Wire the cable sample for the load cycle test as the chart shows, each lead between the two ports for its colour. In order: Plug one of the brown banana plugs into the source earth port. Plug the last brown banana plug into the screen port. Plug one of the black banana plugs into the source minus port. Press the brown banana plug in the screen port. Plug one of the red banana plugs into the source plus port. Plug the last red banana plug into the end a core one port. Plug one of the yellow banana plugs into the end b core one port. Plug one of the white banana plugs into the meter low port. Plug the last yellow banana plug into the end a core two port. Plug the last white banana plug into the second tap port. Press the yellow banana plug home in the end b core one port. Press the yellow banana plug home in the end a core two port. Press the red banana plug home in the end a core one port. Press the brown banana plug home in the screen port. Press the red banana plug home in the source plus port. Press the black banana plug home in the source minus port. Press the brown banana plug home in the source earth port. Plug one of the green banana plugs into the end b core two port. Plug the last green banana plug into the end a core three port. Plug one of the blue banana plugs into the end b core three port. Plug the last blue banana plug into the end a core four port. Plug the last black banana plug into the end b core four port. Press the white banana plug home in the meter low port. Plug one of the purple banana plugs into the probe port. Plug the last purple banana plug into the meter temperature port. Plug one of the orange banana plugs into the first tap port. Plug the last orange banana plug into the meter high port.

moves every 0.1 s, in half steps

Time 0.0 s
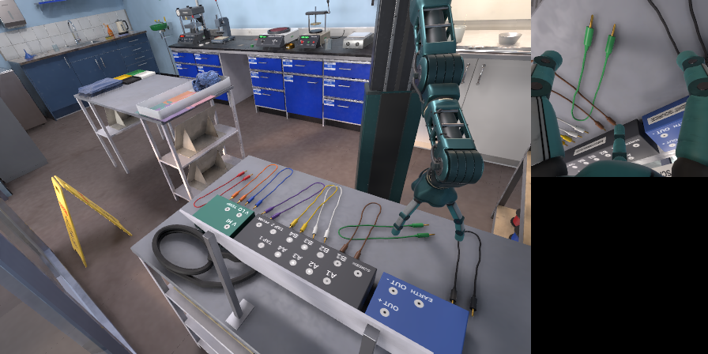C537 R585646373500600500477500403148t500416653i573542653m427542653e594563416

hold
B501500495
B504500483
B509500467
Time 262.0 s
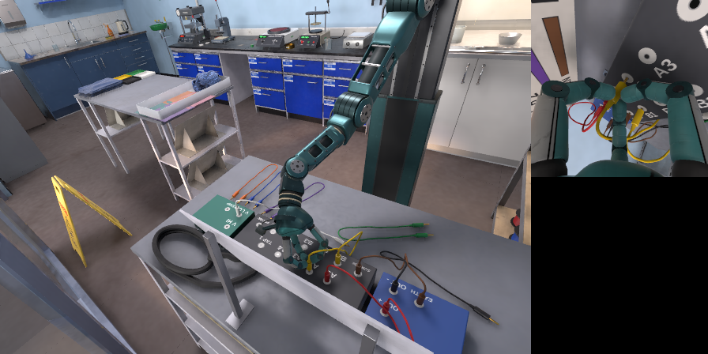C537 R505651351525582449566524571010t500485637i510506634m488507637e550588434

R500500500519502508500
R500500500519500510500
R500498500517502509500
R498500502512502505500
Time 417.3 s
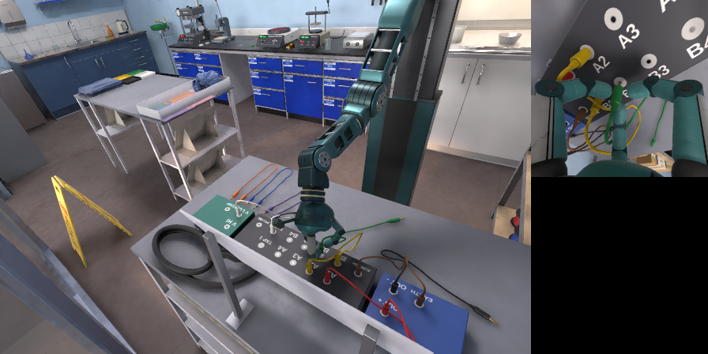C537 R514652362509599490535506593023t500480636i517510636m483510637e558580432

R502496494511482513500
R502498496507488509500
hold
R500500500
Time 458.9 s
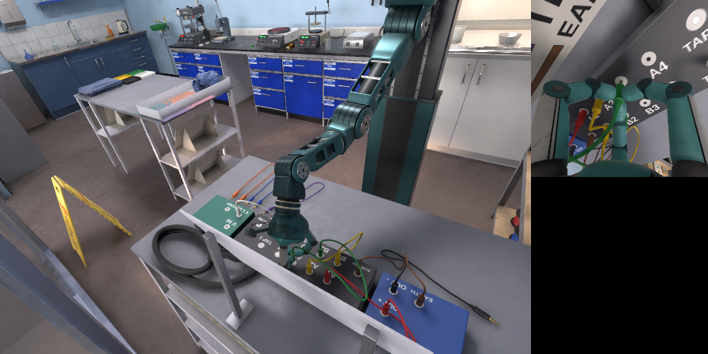C537 R495651357503600496537502593010t500486637i510506637m487507637e546590423

R500502500t500509495i491495493m512493492
R500504500t500510494i489494490m514492489
R500506500t500510493i487492488m515492488
R500508500t500510493i486492488m515491488
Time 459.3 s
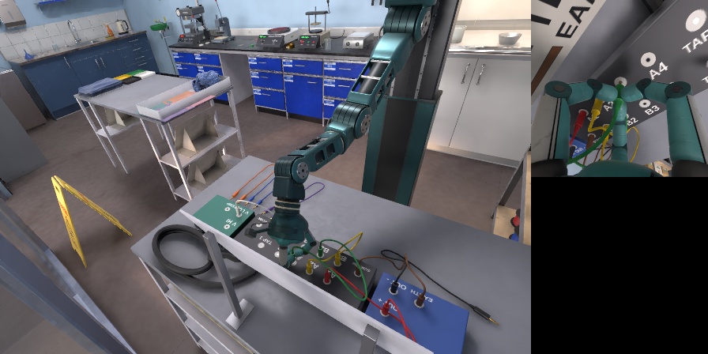C537 R495651357503600496537502593007t500488636i510506636m489507636e546590423

R502510500t500511492i484491486m517490486
R502512500t500513491i483490484m519490484
R502514500t500513490i482490483m520489483
R502512500m520489483
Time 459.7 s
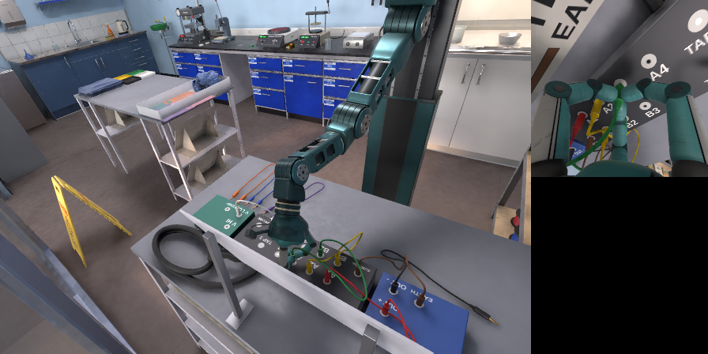C537 R495652357503600496538502593007t500488635i510506636m489506636e546590423

R502510500m520489483
R504512500
R504516500
R504518500
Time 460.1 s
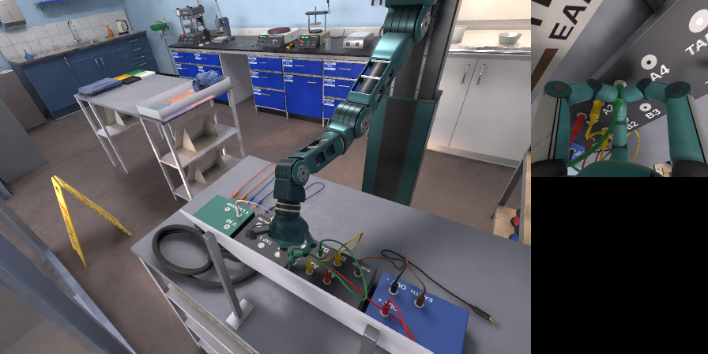C537 R495653357503600496538503593007t500488635i510506636m489507636e546590423

R504520500
R504522500
R504524500
R504522500m520490483
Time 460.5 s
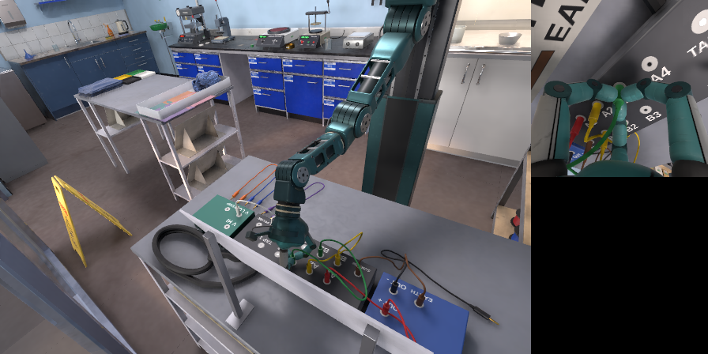C537 R495654357503600496538503593007t500488635i510506635m489506636e546590423

R504522500i482490484m520490484
Ri482490484m520490484
Ri482490484m520490484
Ri482490484m520490484
Ri482490484m520490484
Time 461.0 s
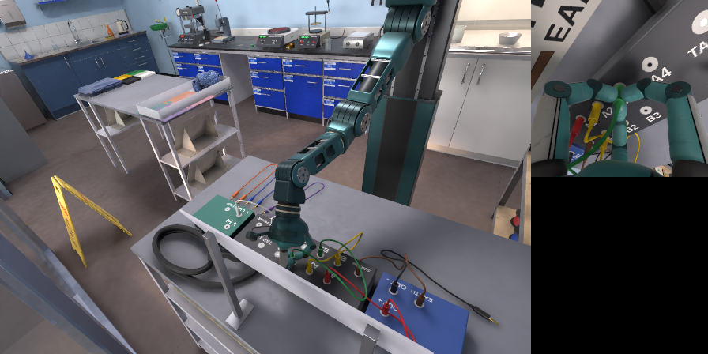C537 R495654357503600496538503593007t500488635i510506635m489506636e545590423

Ri482490484m520490484
R504516500i482490484m520491484
R502510500i482490484m520491484
R502502500i482490484m520491484
R502496500m520491484
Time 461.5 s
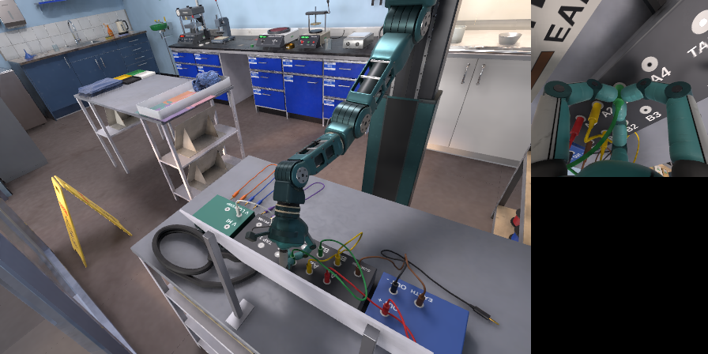C537 R495654357503600496537502593007t500488635i510506636m489506636e546590423

R502494500i482490483m520491483
Rt500510493i485492487m517493487
Rt500509494i486493489m515494489
Rt500511493i485492487m517493487
Rt500509494i487493490m514494490
R502498500t500503498i495498497m505498497
R502500500t500499500i501500500m499500500
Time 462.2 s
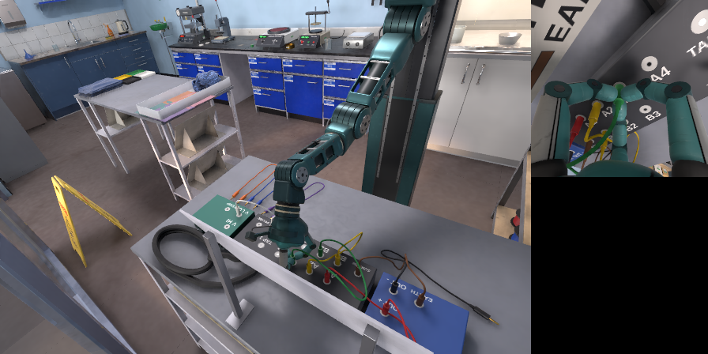C537 R495654357503600497537502593007t500488636i510506636m489506636e546590423

Rt500498500i501501500
Rt500498500i502501500m499501500
R500502500t500498499i502501499m498501499
R500502500t500494499i506503499m495503499
